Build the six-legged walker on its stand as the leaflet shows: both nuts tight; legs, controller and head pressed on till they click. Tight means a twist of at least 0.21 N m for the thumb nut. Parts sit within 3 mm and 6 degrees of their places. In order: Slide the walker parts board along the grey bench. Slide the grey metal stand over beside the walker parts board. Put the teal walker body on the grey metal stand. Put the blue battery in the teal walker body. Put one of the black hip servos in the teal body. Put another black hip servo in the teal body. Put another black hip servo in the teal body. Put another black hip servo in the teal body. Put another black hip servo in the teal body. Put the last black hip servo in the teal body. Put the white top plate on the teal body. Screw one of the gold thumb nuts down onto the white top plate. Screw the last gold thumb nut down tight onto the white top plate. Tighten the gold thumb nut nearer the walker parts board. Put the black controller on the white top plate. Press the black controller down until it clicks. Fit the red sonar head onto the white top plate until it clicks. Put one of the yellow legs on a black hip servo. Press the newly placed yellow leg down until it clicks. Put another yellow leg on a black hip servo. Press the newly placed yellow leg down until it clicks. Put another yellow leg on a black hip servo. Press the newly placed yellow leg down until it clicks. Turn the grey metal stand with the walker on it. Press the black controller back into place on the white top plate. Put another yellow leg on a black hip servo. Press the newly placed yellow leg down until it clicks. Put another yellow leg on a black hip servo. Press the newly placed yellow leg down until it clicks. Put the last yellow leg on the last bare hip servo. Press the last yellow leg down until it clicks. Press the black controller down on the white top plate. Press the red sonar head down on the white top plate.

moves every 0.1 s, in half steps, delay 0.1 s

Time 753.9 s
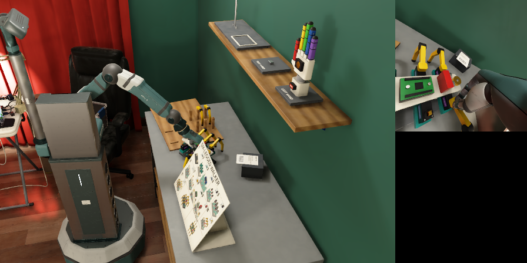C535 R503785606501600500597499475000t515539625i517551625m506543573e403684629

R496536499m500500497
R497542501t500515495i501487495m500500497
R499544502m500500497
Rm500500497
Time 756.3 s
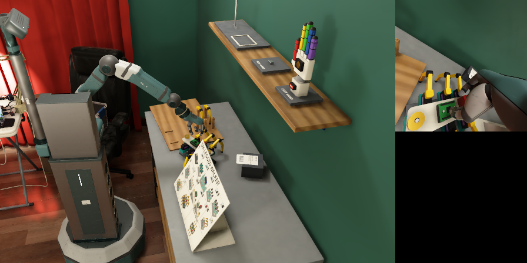C535 R503773634501600502599500489019t515523624i515571625m506544574e397677639

R504504611503484499500
R502504613503484499500
R502504613503484499500
R502504613503484499500
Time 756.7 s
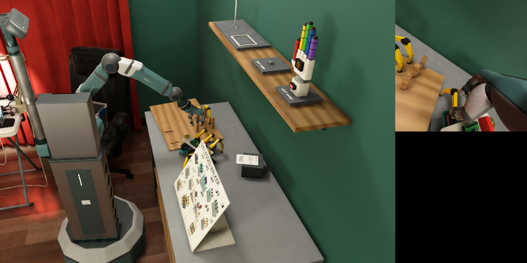C535 R504774657501600503600499501019t515523624i515571625m506544574e398678647

R502504611502484501500
R504504611502484501500
R504504611503484499500
R502502613503486499500
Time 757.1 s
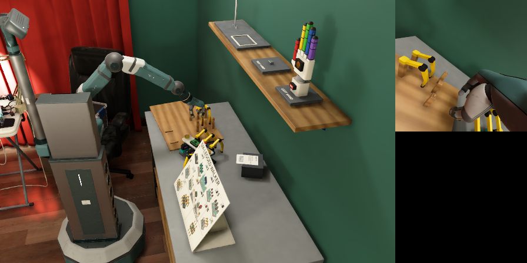C535 R505775680500600505599499513019t515523624i515571625m506544574e400681655

R500504612504486499500
R502504611503486499500
R502504611503486499500
R501504604502488501500
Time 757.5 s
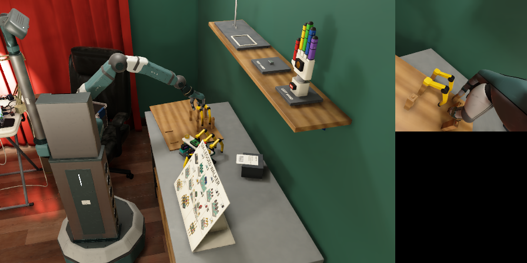C535 R505776704500600507597498524019t515523624i515571625m506544574e403685664

R501502591502490501500
R501510566503492499500
R500522536
R499524515
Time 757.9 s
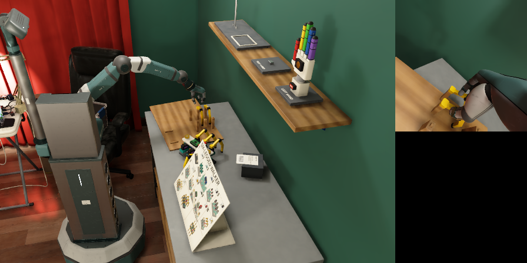C535 R506777722499600508595499532019t515523624i515571625m506544574e406692672

hold
hold
hold
hold
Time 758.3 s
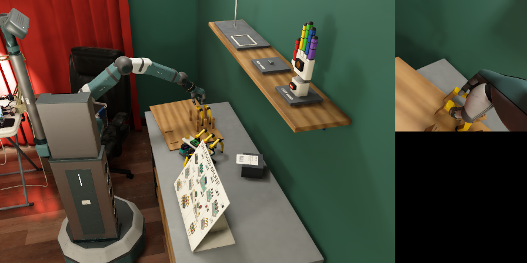C535 R506780724499600508595498532019t515523624i515571625m506544574e406693673

hold
R498512499
R496524501
R497532501500498500500
R499530502
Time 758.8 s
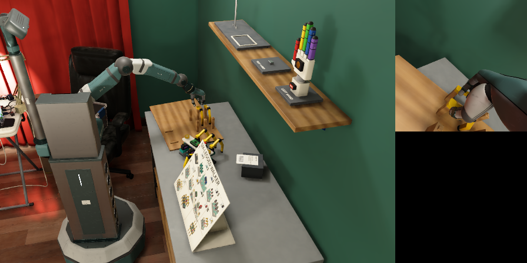C535 R505783724499600508595498532019t515523624i515571625m506544574e407694673

R498526499
R498522499
R500512500500500500500
hold
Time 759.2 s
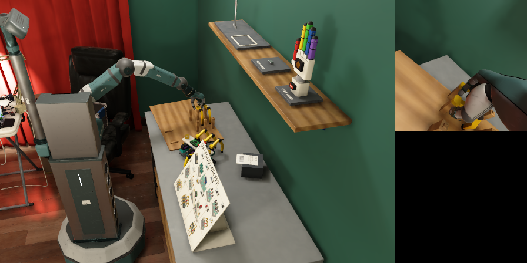C535 R505789724499600508594498533019t515523624i515571625m506544574e408696674

R500500500
Rt500505500i500494500
hold
Rt500505500i500494500
Rt500504500i501494500
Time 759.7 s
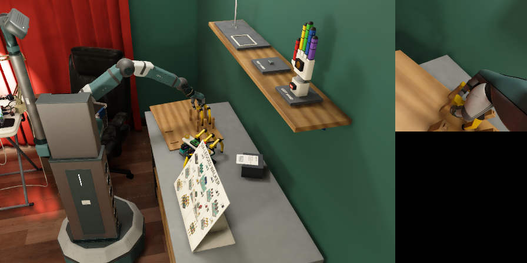C535 R505789724499600508594498533013t515527624i515566626m506544574e408697674

Rt500504500i501494500
Rt500504500i501494500
Rt500499500i500498499
Rt501510497i502488496m500500499
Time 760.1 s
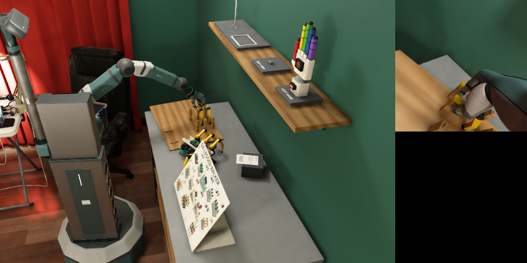C535 R505789724499600508594498533008t515530625i516562626m506544574e408697674

Rt502522492i504477490m500500497
Rt503530488i505470486
Rt503528488m500500497
Ri504470486m500500497
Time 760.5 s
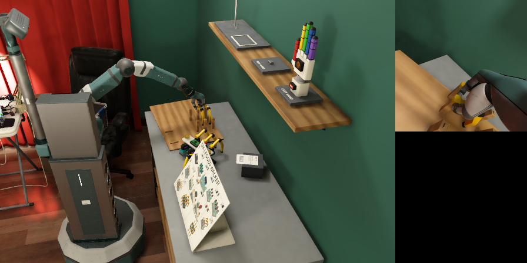C535 R505789724499600508594498533005t515532624i517561625m506544571e408697674

Rm500500497
Rm500500497
hold
R500498500m500500497
R500490500
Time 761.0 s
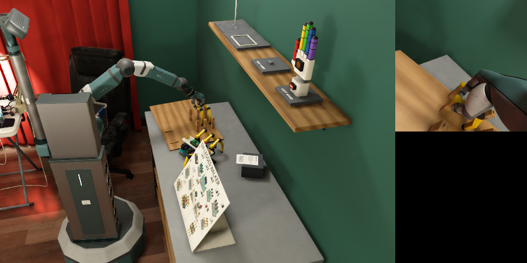C535 R505789724499600508594498533005t515532623i515561625m507544567e408697674

R500480500
R498464499m500500497
R500448500
R500432500
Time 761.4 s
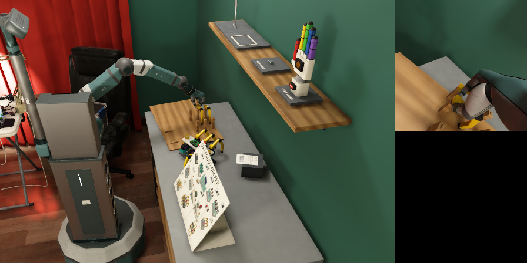C535 R505785724499600508594498533005t515532624i515560625m507544565e407695674

R497420497
R480426478499502502500
R462438457499504502500
R443462438500506500500
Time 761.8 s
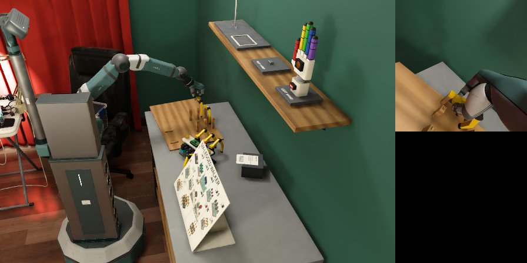C535 R504769723499600508595498532005t515532624i515560625m507544563e402688671

R433490429500506500500
R437522432499506502500
R450546443499506502500
R472562465
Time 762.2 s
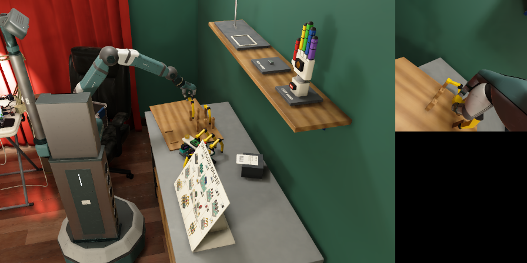C535 R491766709500600508596498528005t515532624i515560625m507544563e391675663

R488568485
R497570497
R501564498
R501552498
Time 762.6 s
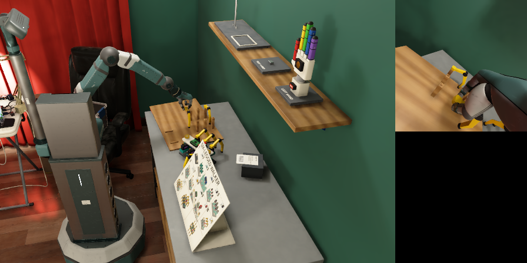C535 R487780705500600508596498527005t515532624i515560625m507544563e393677663

R500540500
R500522500
hold
hold
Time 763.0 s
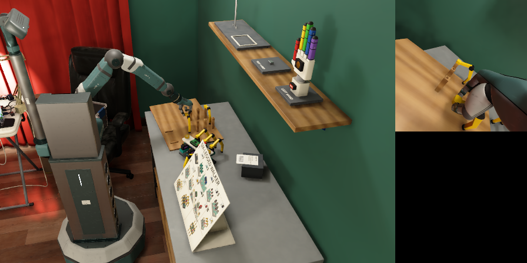C535 R487789705499600508596499527005t515532624i515560625m507544563e397680665

hold
R504500499504504501500t504521492i504477490m500501500
R508500501508510501500t503516495i503482493
R513500500512516502500t503512496i500485494
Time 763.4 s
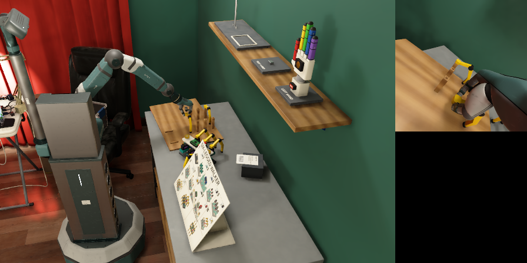C535 R487789704499600509597498524005t515532623i522560626m507545563e398681665

R515502499514520503500t505510497i496487495
R517502499518524502500t505509498i500490497
R518502498520526503500t502508498i501492498
R518500496521526501500t500507498i500494498
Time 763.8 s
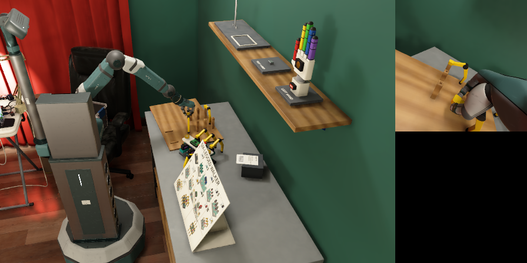C535 R491789705500598521600498508008t518530624i516560625m507545563e399682665

R518500496522526499500t499506499
R518502496524526498500i501494498
R517502493524526498500t500505499m500500501
R518502491524524498500i501495499
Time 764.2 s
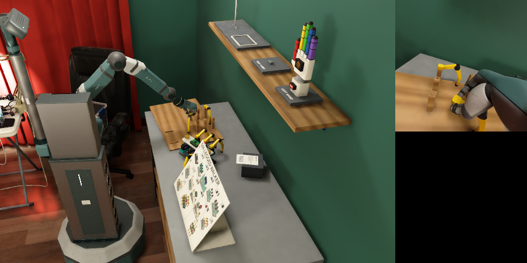C535 R495789705506593537599498488008t517530624i516561625m507545563e401683664

R516502491525524496500m500500502
R513502492525524494500t500505499
R513502492526522492500
R511504491525520489500t499505499m500499501
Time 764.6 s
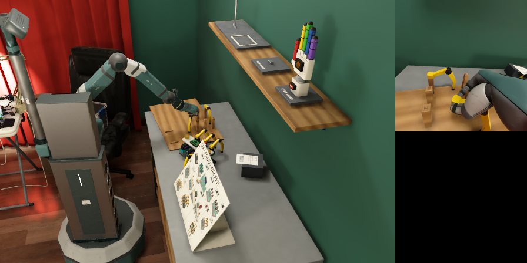C535 R499789704517584551596499471008t517530624i516561626m507545565e402684663

R510506491525518489500
R507506492524516491500
R506508494520514492500
R503510497517510493500
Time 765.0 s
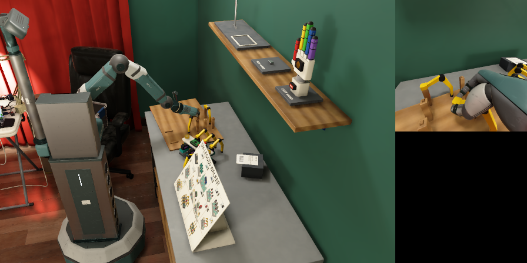C535 R501788702530573562591498458008t514529624i516561626m507544564e404686663

R501510498512508496500
R497510501507504498500t503506499i500496499m499500502
R497512503
hold
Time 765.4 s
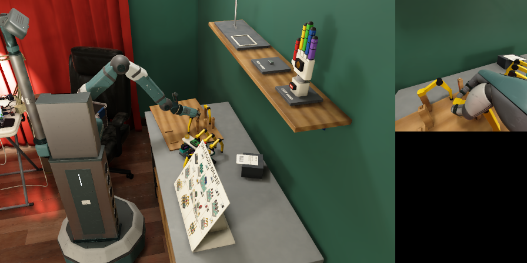C535 R502788701534568565589498455008t514529625i515561626m507544564e405687662

hold
Rt503509498i501493498m500500503
Rt504518494i503484494
Rt505528489i505474488m500500502
Rt505530487i505471486m499500500
Rt505531487i506471486
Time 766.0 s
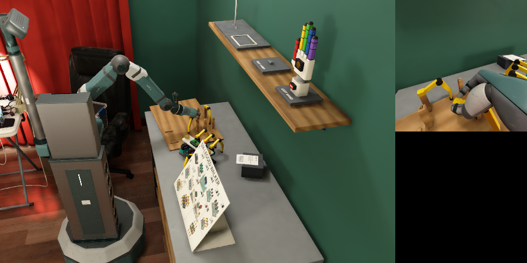C535 R503788701534568565589498455006t515531624i516560625m507544564e405687662

Rm500500499
R496510505
R496502505
R496492505503500499500
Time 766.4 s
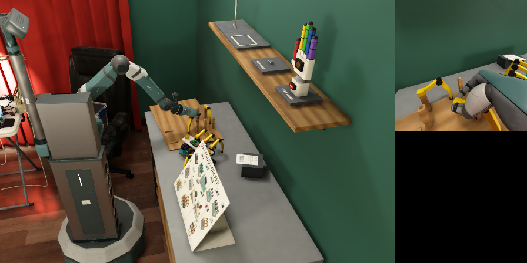C535 R502788701534568565589498455006t515531624i516560625m507545563e405687662

R498476506
R499464504t504528489i505474489
R499462502t504526489i505475489
R499468502t503527489i505474489
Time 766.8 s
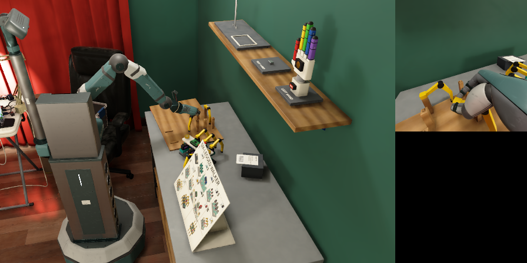C535 R502784702535567565589498454006t516531624i516560625m507545563e403684662

R499482502i505473488
R499494502
Rt503528488i505472487
Rt503529488i505471487
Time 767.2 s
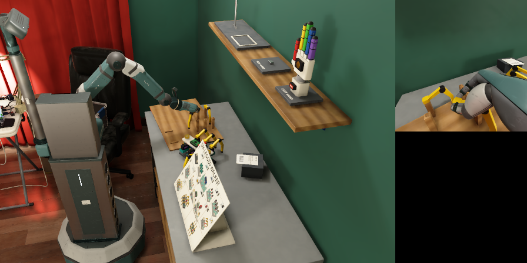C535 R502780702535567565589498454006t516532624i516560626m507545563e400682661

Ri505471486
Rt504530487i505470485
hold
hold
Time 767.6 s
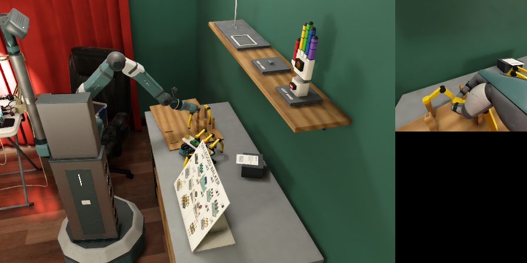C535 R502780702535567565589498455006t516532624i516560625m507545563e400682661

R501480498
R501460498
R499438497
R494426494
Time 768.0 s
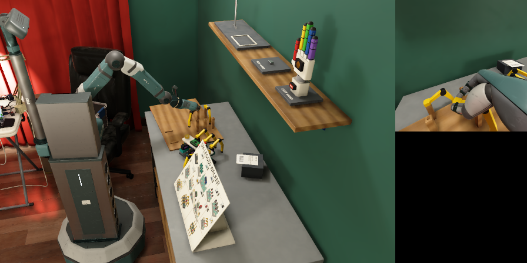C535 R502775702535567565589498454006t516532624i516560625m507545563e398680661

R479426474500502500500
R464438452498506499500
R449462432497508501500
R443486419496510501500
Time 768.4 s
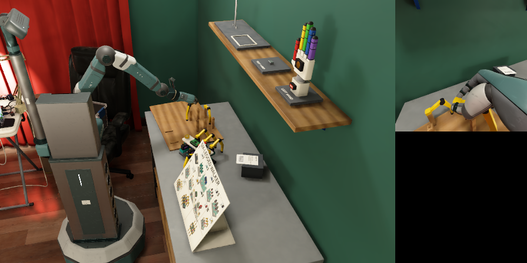C535 R498761696537567564588498452006t516532624i516560625m507545563e388671656

R438498415496510501500
R439502414496512501500
R442504410496514501500
R447506408496514501500
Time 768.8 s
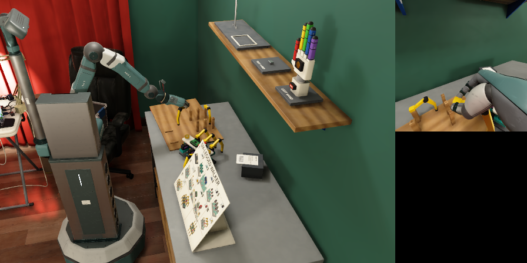C535 R485759679541569560584496446006t516532624i516560625m507545563e376665650

R459512404495516502500
R473518400495518502500
R492526398493518502500
R509532399493518502500
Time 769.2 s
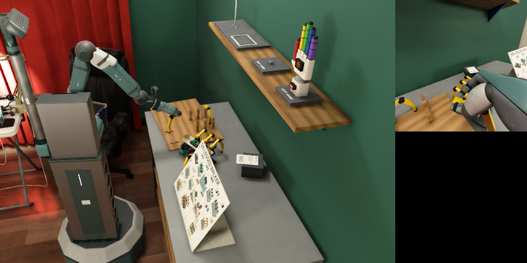C535 R477761659547571552577495436006t516532624i516560625m507545563e369662645

R520534405495516502500t502530487i506471486
R525534414496514501500
R525538420496514501500
R523546427496512501500
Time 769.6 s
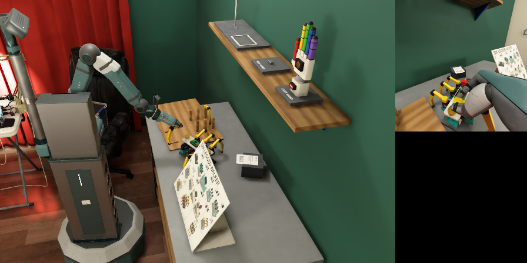C535 R480768639552573544569494428006t516532624i516560625m507545563e376665641

R514556448
R506560470497504501500
R502552488
R500540494
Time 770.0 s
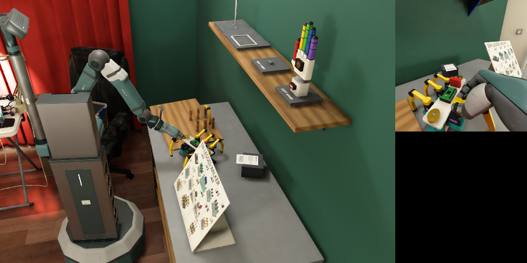C535 R484779629554574539565493424006t516532624i516560625m507545563e387670636

R499522497
hold
hold
hold
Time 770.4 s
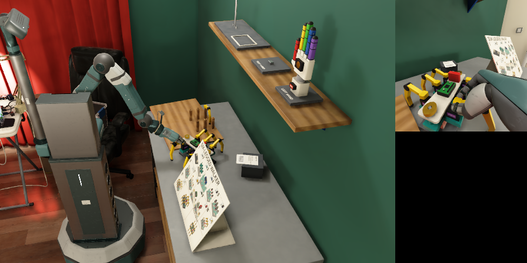C535 R484785628554575539565493424006t515532624i516560625m507545563e392673635

hold
R499504502
R500506506497498501500
R502506505
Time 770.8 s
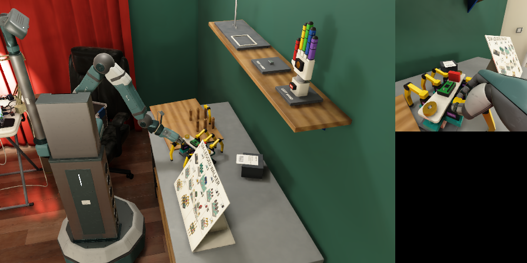C535 R483785629554575539565493424006t515532624i516560625m507545563e392673635

R504502501499498502500
R500502500
R497500503
hold
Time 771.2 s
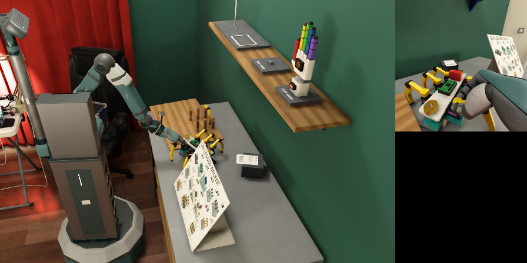C535 R484786629553576539566493425006t515532624i516560625m507545563e392674636

R498500499
hold
R499502497
R499502497500500500500
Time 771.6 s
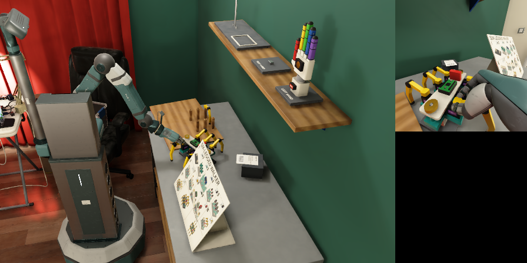C535 R483786629553576539566493425006t515532624i516560625m507545563e392674636

R501502498
R503502499
R502502501
hold
